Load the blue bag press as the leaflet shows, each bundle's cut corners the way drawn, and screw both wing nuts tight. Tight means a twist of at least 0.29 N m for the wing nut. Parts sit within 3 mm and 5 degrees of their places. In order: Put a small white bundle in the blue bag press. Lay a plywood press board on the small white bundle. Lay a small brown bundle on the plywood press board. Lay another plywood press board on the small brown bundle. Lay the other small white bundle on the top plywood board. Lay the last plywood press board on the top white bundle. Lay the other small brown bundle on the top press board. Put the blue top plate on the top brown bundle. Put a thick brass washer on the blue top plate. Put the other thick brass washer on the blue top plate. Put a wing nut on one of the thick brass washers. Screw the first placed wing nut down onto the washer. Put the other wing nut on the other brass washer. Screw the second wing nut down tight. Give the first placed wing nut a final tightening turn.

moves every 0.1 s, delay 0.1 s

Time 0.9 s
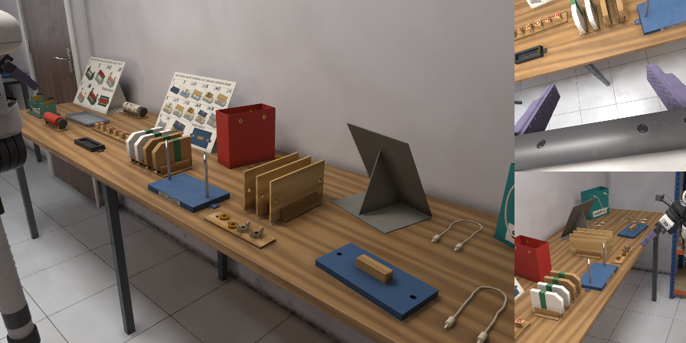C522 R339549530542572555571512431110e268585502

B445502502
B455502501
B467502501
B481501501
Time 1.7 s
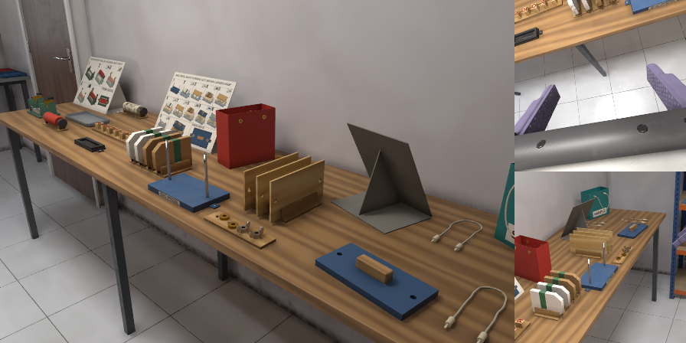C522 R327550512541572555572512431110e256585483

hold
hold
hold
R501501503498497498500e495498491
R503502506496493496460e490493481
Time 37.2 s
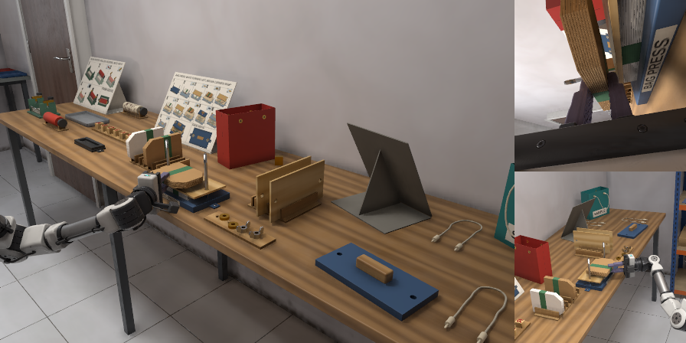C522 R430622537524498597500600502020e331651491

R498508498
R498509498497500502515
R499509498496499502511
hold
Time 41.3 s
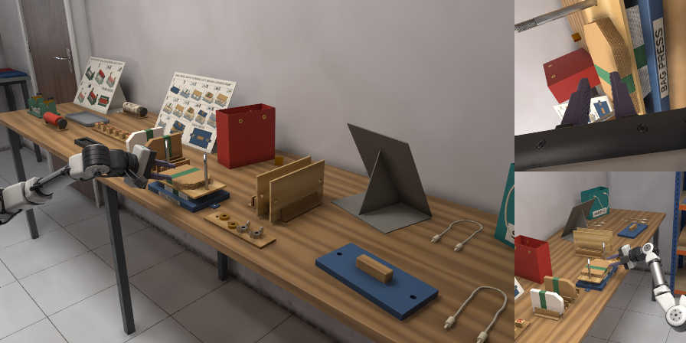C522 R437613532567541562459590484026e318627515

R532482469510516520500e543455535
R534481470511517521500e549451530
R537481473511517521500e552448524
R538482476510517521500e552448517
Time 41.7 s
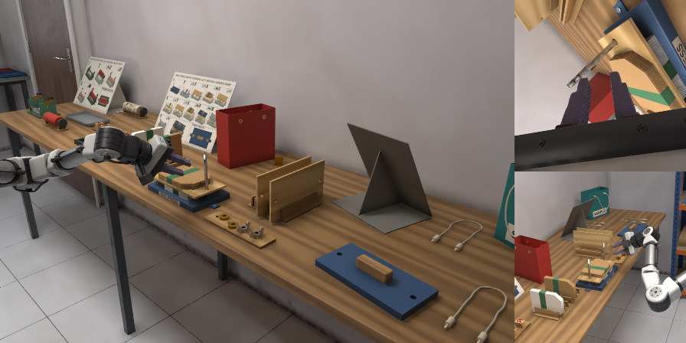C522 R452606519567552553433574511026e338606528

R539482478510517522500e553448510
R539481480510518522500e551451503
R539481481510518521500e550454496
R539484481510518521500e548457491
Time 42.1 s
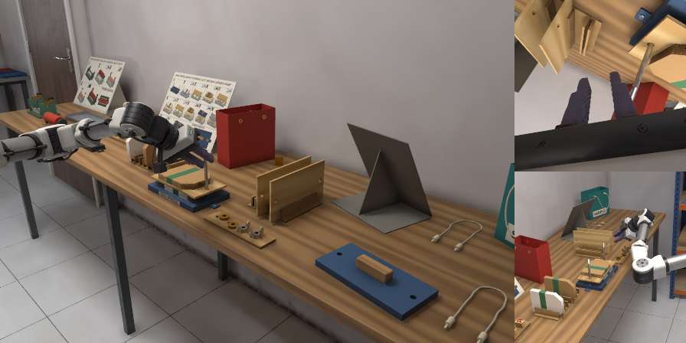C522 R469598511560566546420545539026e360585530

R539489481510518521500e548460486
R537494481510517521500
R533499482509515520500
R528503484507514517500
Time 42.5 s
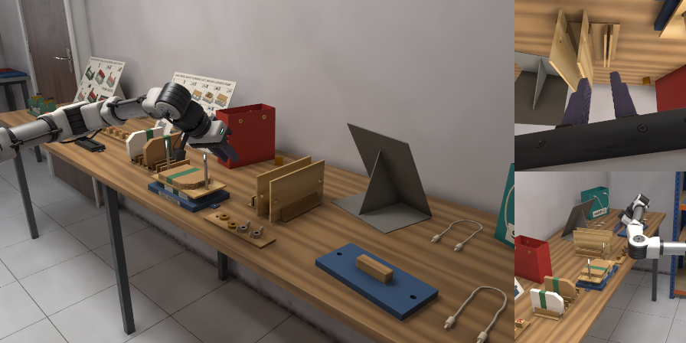C522 R485595503548576543423513562026e380570523

R520503489505510512500
R512502494503506507500
R505501497502503503500
hold
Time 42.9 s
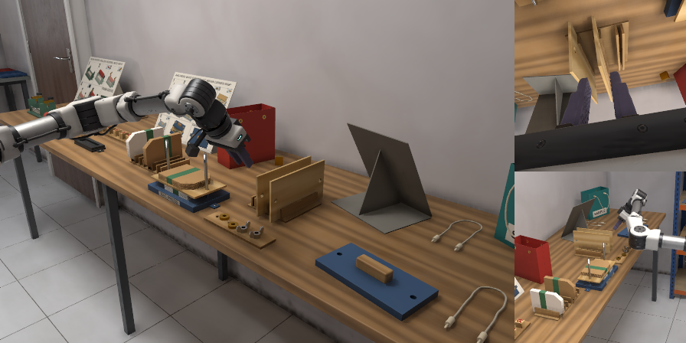C522 R491595499542580543429499571026e388567518

R500500500
hold
R502501502499500501500
R513506514497500503500e505498496
R524512525495500505500
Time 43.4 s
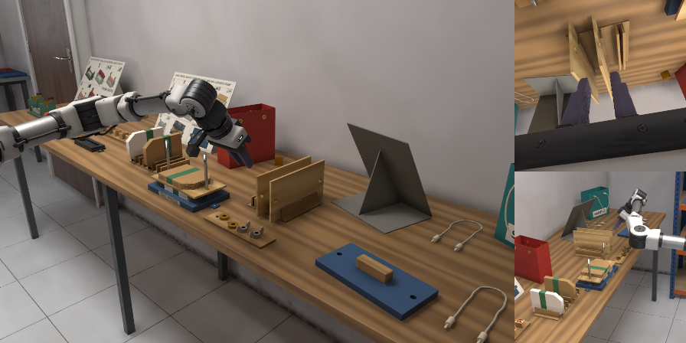C522 R492596500541581542429499571026e389567517

R526519527495500504500
R522523521497500502500
R514524513
R506522506501500499500
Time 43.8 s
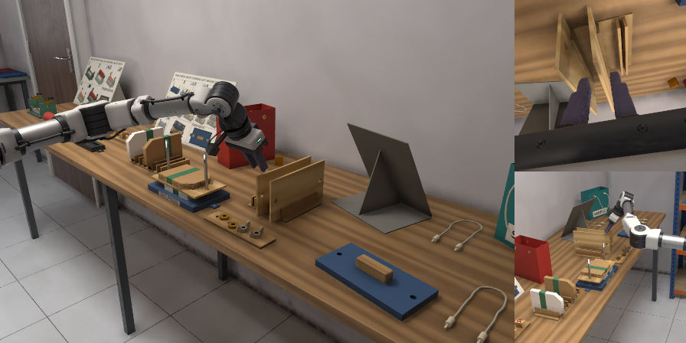C522 R502604511537585538429499571026e394571513

R500519500
R497514497501500499500e497505503
R497507497
hold
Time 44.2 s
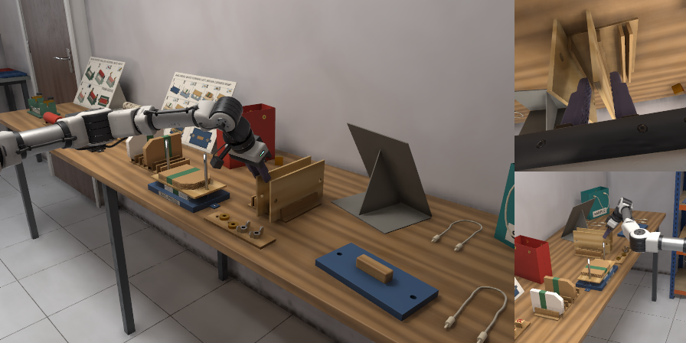C522 R501611510538584539429499571026e393574514

hold
R500500500500500500475
hold
hold
hold
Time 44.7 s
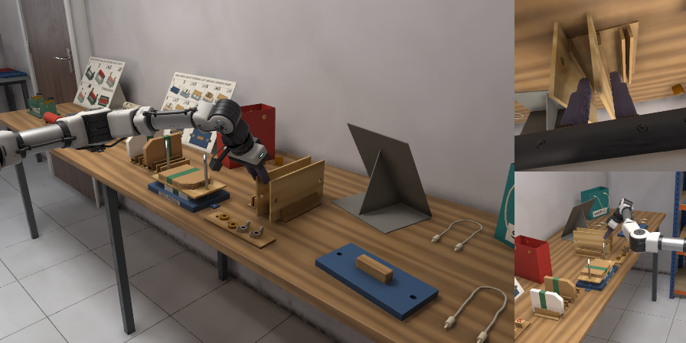C522 R501611510538584539429499571024e393574514

hold
hold
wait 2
R500495500
R500489500
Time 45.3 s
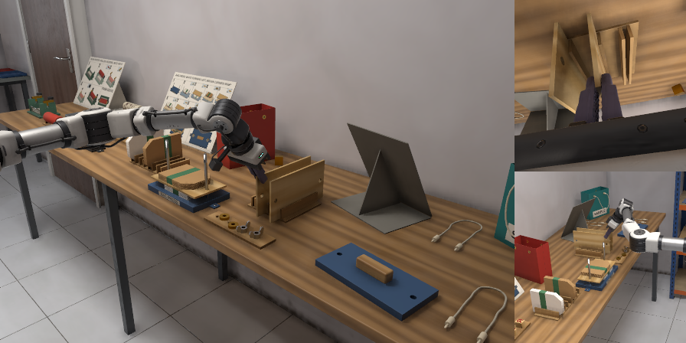C522 R501611510538584539429499571006e393574514

R499478500
R497469501501502499500
R491464502504507499500e490481507
R484465505507511499500e479482514
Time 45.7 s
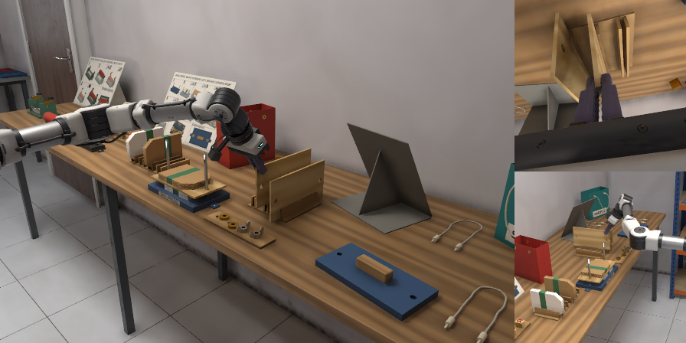C522 R500601510539584538431499572006e391569515

R477471509511515497500e468487521
R470480513516517497500e458491525
R466489518521517496500e450494526
R466495521523516496500e449497523
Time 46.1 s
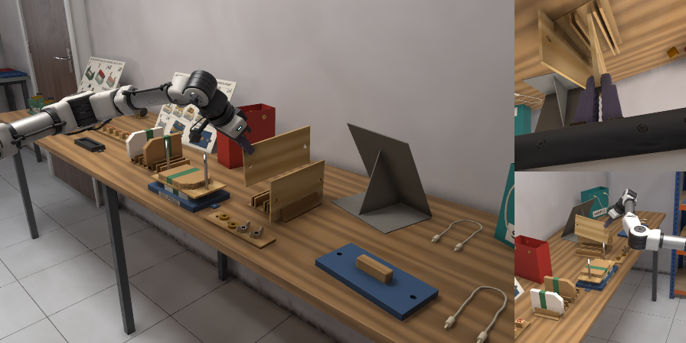C522 R489590515551574544449485585006e374564525

R466497523525515495500e446498520
R466498523525515495500e443499517
R465498523525515495500e441501513
R465498523526515494500e438504509
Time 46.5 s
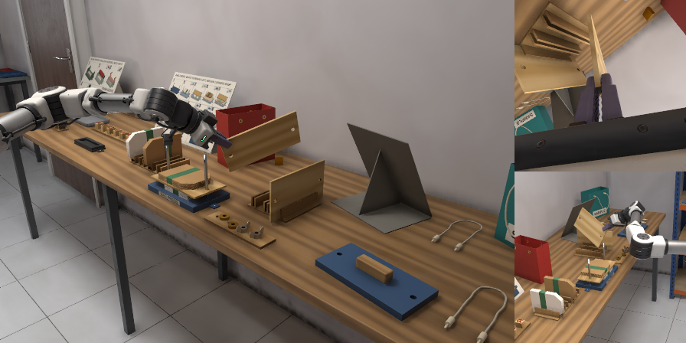C522 R475589524567552553467457584006e350564532

R466498522526515494500e436506505
R466497521525514495500
R465497521525514495500
R464497520526515494500
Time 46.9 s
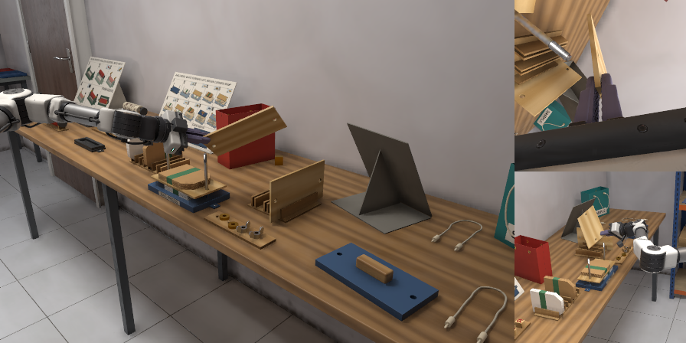C522 R460589533582526551481429568006e322568533

R464498520526514494500e436526486
R463499520525514495500
R461502522525513498500
R458505524524511501500
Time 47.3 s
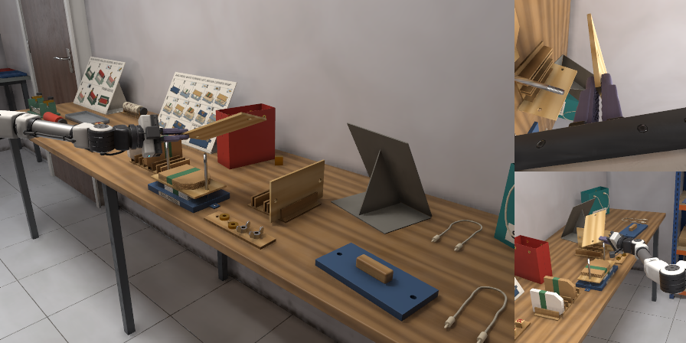C522 R444589541593504536488410541006e296580524

R457508526523508504500
R458510526522507505500
R465512522518505505500
R473512517513503504500
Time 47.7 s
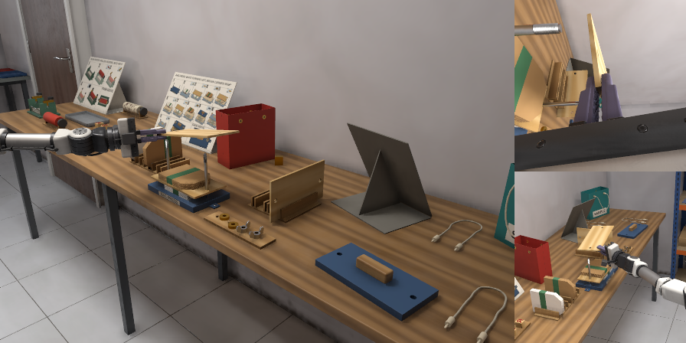C522 R426593552597500524498400510006e280590513

R485510510508502502500
R493507505
hold
hold
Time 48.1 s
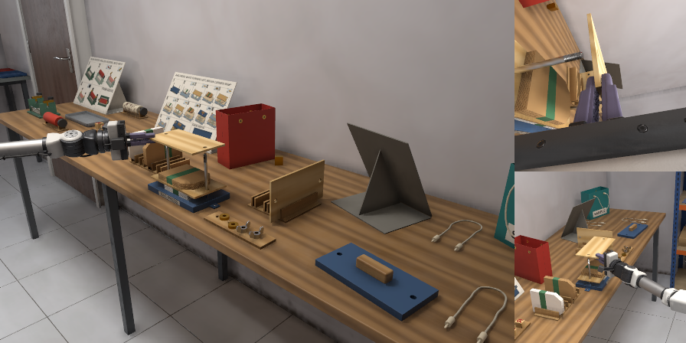C522 R420597555598501522501400500006e278595509

R500500500
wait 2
R500499500
R500501501
R500503502500501500500
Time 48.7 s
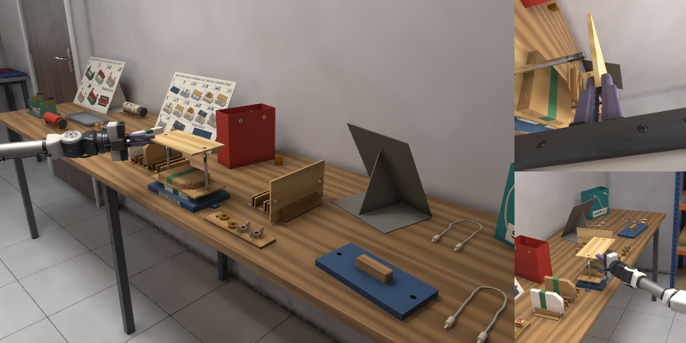C522 R420597556598501522501400500006e278595509

R500505502
R500504501
R500504500
R500504500
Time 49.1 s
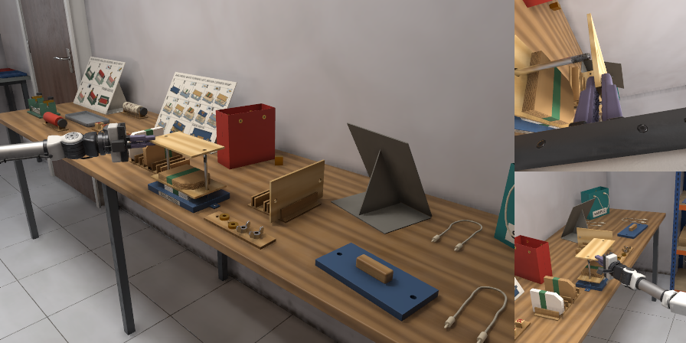C522 R420599556598501521502400500006e278597509

R500504500
R500504499
R500508500
R500515500
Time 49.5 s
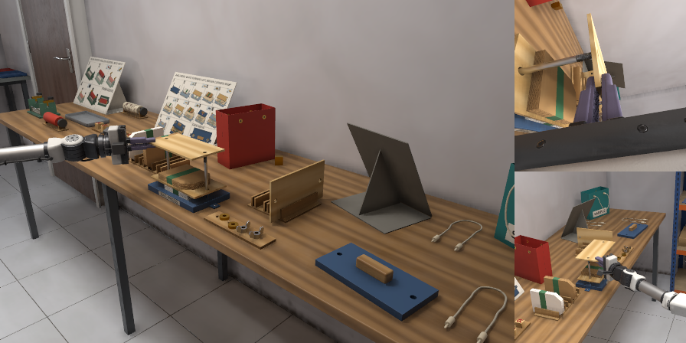C522 R420601556598501521502400500006e279600509

R500524500
R499532500
R499535501
R500533500
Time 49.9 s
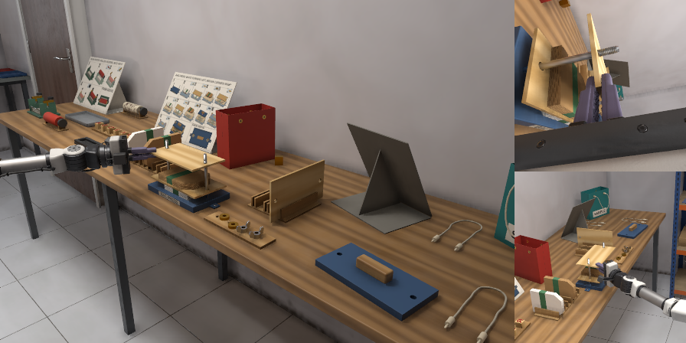C522 R420612556598501521501400500006e280611504

R500527500
R500517501500499500500
R500508500
R500503500
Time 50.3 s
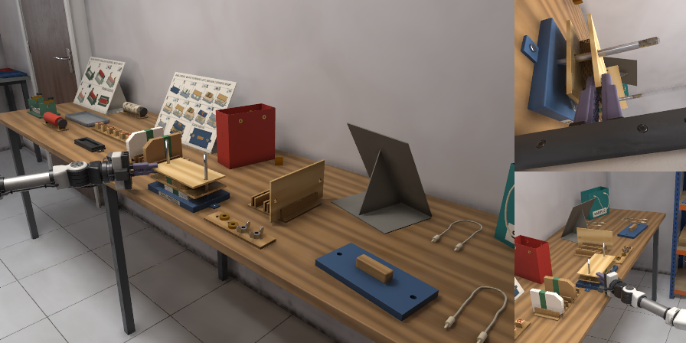C522 R420622556598501521501400500006e282619501

hold
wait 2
R500500500500500500514
R500500500500500500508
hold
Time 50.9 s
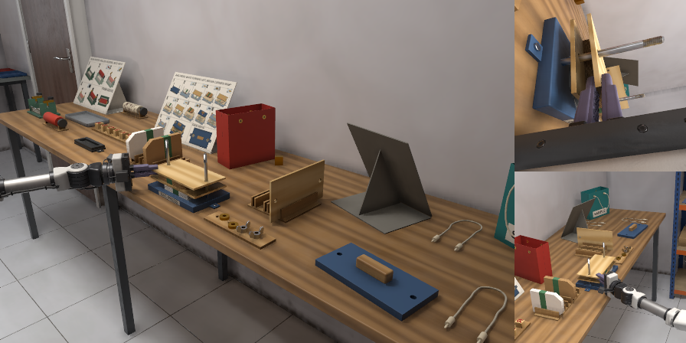C522 R420622556598501521501400500006e282619501

hold
hold
hold
R497500500
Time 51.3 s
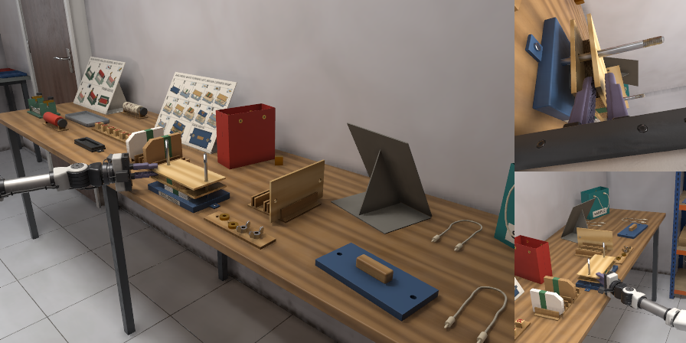C522 R420622556598501521501400500014e282619501

R494500499
R487499497
R480499495
R475499496498498499523
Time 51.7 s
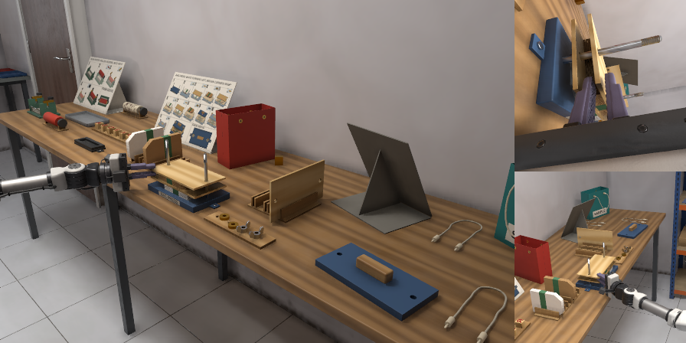C522 R416622555598501521501400500014e278619497

R476498498495495499500
R482496501490491499500
R489494505484487498500
R494494507480484497500
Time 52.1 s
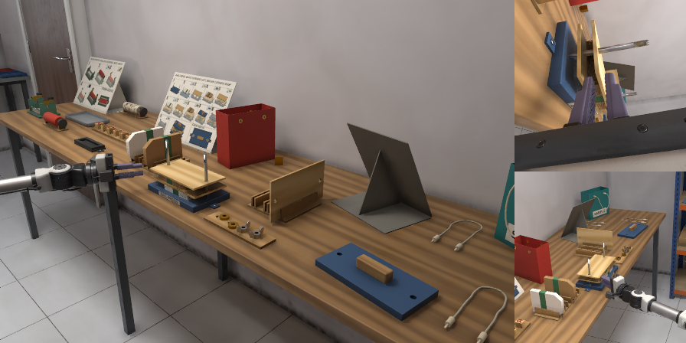C522 R407621555595503531499401511022e271613493

R497494509478481497500
R498494510477480498500
R498495509477480498500e507455527
R498495509477480498500
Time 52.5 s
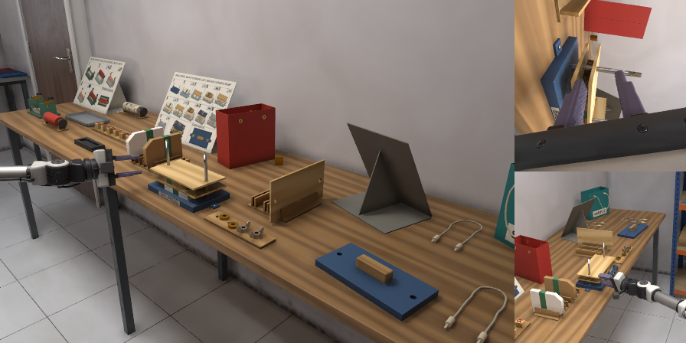C522 R405618559583513554488409541037e271595503

R497494510477480498500
R495491514478480497500
R492487521478479497500
R489483529478479497500
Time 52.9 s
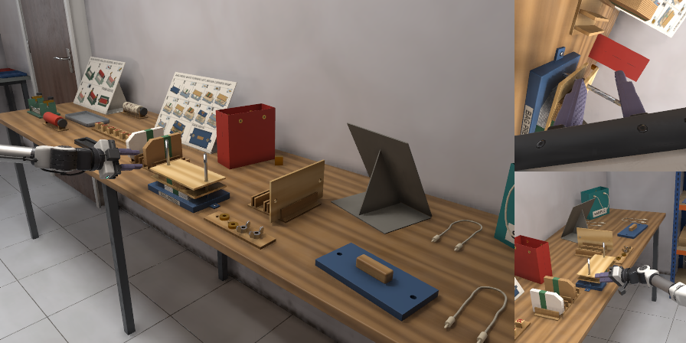C522 R403615564565530569468428562037e277581511

R486478537479479497500
R483475542479478497500e516457511
R483474543479478497500e520455510
R483474543479479497500
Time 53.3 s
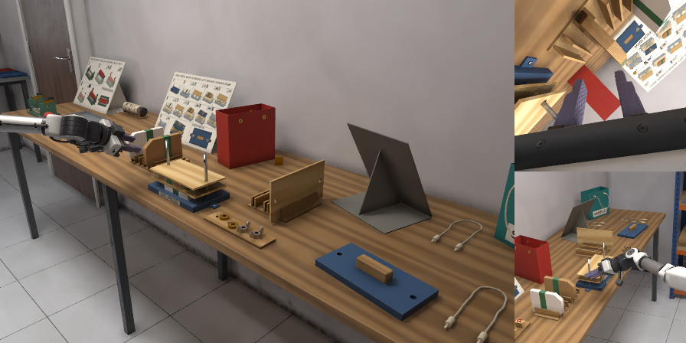C522 R397605581544551574444450566037e284563517

R483476543479481497500
R484482543479486497500
R484491544478492496500
R485498544478498496500
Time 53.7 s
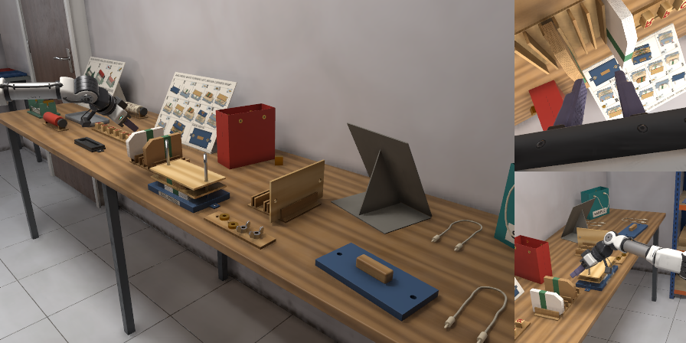C522 R390596600529571565427473562037e293556521

R487505541480504496500
R490507533484506496500
R492506522489504497500
R495503512494502499500
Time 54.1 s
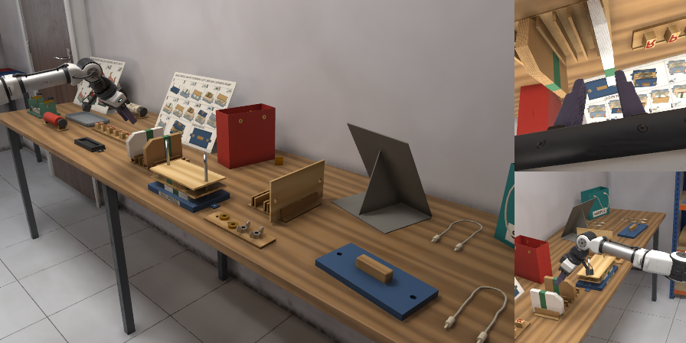C522 R384597616535584542429495570037e303562527

R498501505
hold
hold
hold
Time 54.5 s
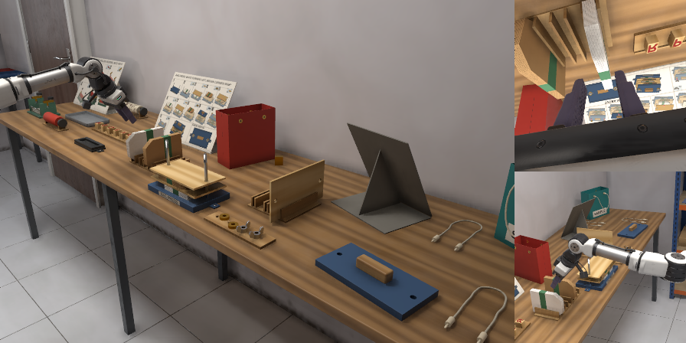C522 R384598618536585538429498571037e304563527

hold
R512506514e519502507
R524513527e539505513
R527521529e544510513
R521525523e536513509
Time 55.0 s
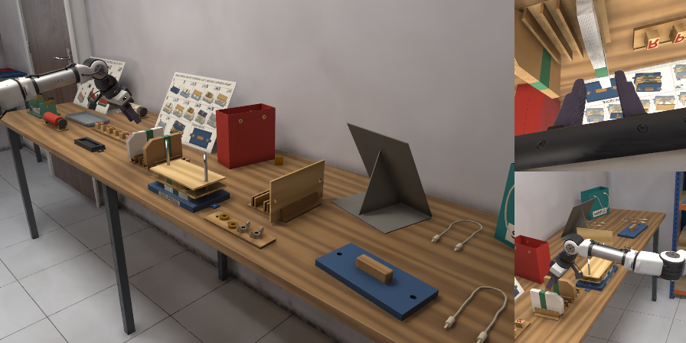C522 R390601625536585538429498571037e317565531

R513525514e522513505
R506524506e508511502
R500519500
R497514496
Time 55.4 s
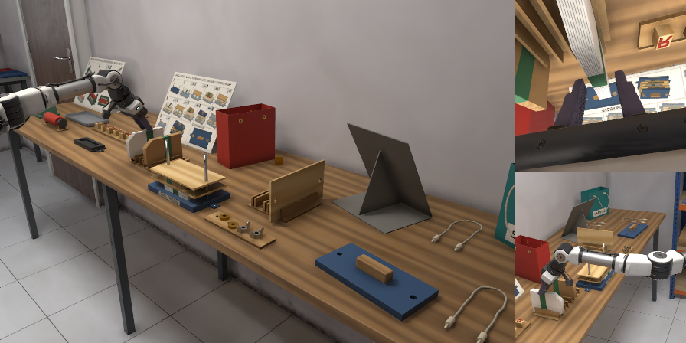C522 R395611630536585538429498571037e322570533

R497507497500500499500
hold
hold
hold
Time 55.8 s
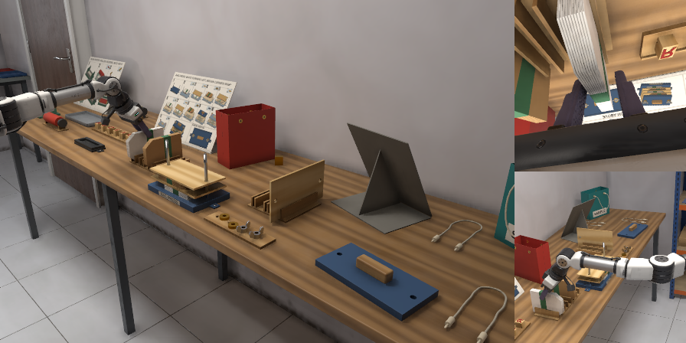C522 R394614629537585538429498571037e320571532

R500500499500500500463
hold
R500500500
hold
hold
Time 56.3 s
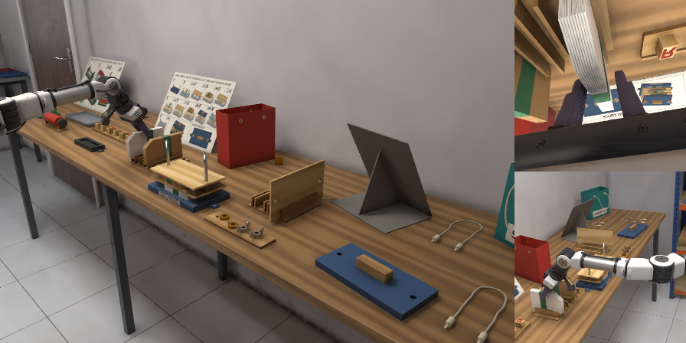C522 R394614629537585539429498571026e320571532

hold
hold
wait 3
R500495500
R500489500
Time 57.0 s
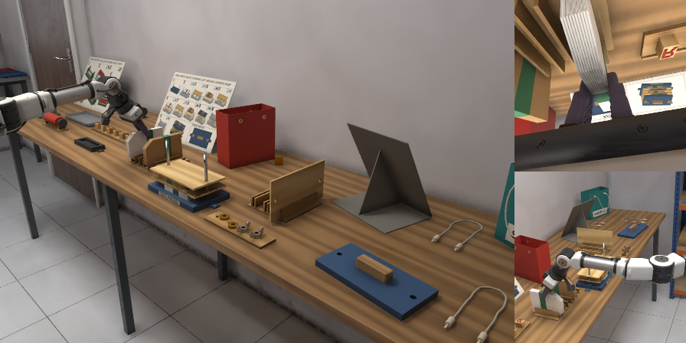C522 R394614629537585538429499571020e320571532

R500479500
R500470499502499500500
R499462496507498500500
R498459491512498499500e471479491
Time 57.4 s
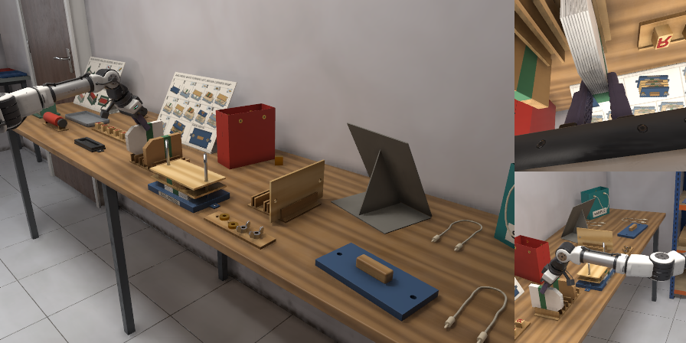C522 R394602628536583543428495569020e318566532

R500460483517499497500e460480487
R503464476521501496500e456481483
R509471468523506496500
R515476461524511496500
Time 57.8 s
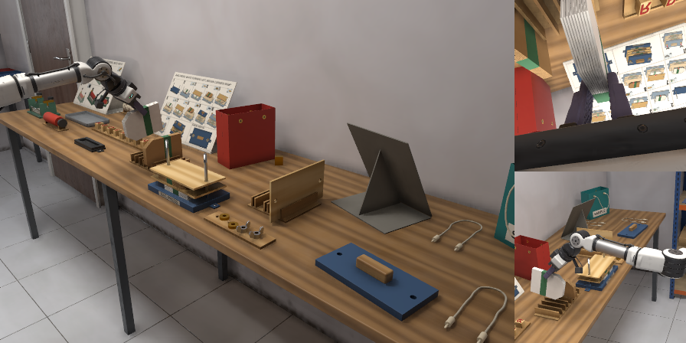C522 R394588620539568562428481567020e300558525

R520481456523514496500
R523484453523516496500
R524485451523518496500
R524485450523518496500
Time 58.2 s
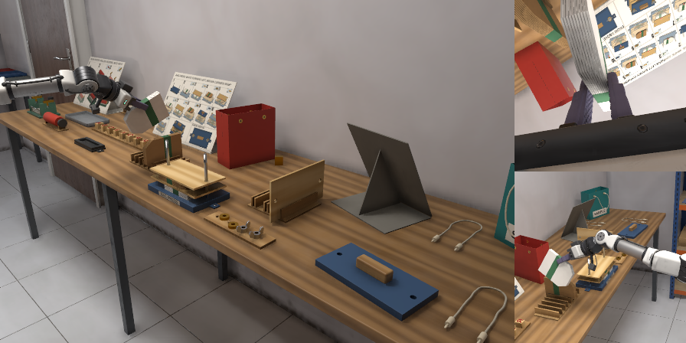C522 R403580601557542570442460571020e287564519

R524485451523517497500e485530493
R524486451523517497500
R523486450523517497500
R523486449523517496500
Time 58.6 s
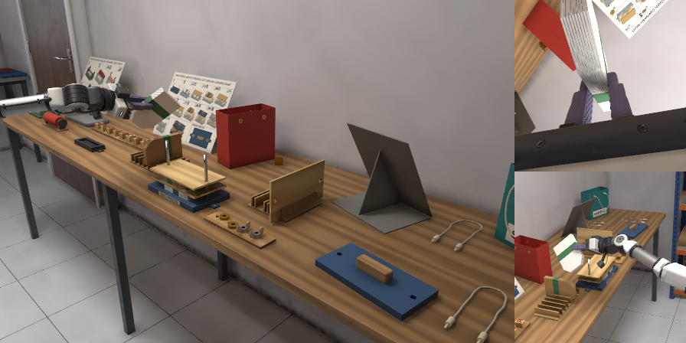C522 R414574579576517563458439567020e282578516

R523486448523518496500
R523486448523518497500
R522487448523517497500
R522488448523517497500
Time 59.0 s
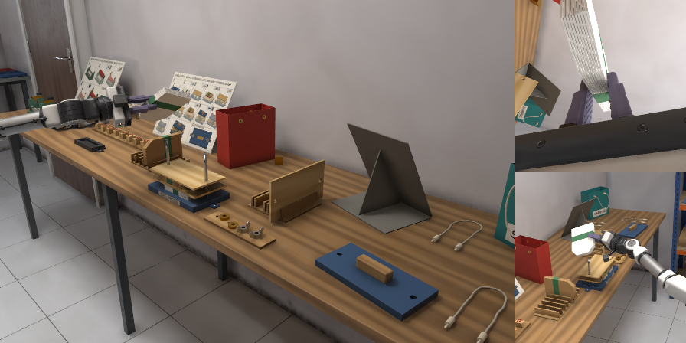C522 R424568557591495542471420553020e283590515

R520493451522515498500
R517501456520513499500
R511514466517509502500
R505526477514505504500
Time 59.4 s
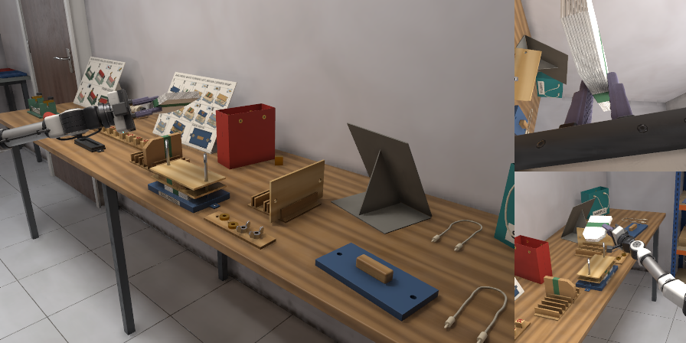C522 R432567536597483518478407531020e286596516

R500537486512500507500
R498545491511497508500
R496549494510496509500
R496549496509496509500
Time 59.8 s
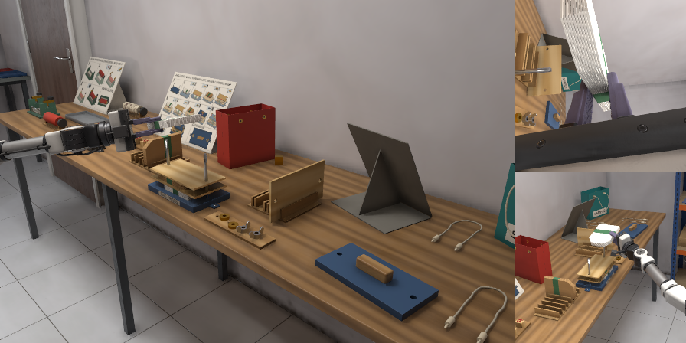C522 R431584531598490517488402514020e283601512

R496544496508496508500
R497537496507497507500
R497526497505498505500
R498517498504499503500
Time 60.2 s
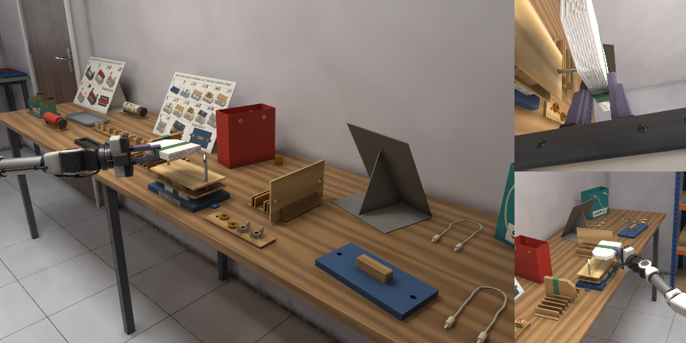C522 R430602529598499521498400502020e282605509

R499508499502499502500
hold
hold
R506505507
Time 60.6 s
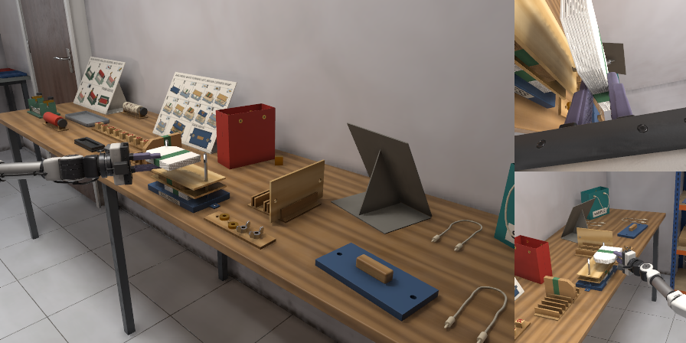C522 R429605528598501522501400500020e281605509

R511511514
R512518515501501499500
R509522511
R504522505
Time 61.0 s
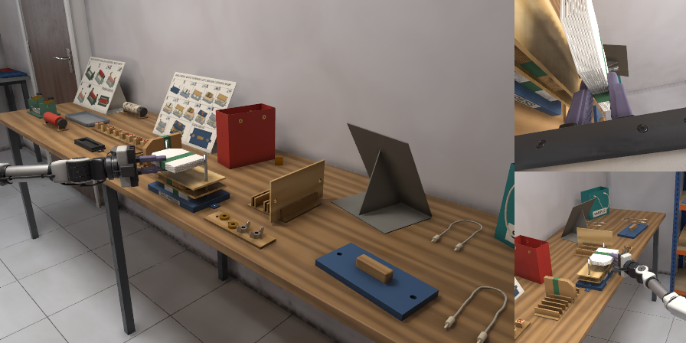C522 R433611534598500521500400499020e286612509

R500520500
R498515498
R498509498
R498508498
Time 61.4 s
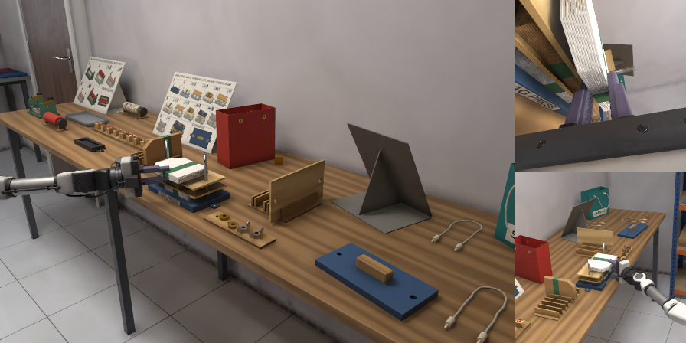C522 R433617534598498521499400498020e287619505

R499508499498500502515
R499507499498500503511
hold
hold
